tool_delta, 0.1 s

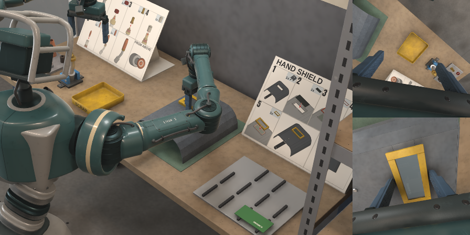R 102 1165 1672, 0 100 1, 70 -1 71, 73. L -268 933 1724, 0 100 0, -94 0 35, 110. Base. Camera 2081, 2 59 81, 100 -3 0

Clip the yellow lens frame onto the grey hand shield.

R500500501501499500506 L500500500 B500500500
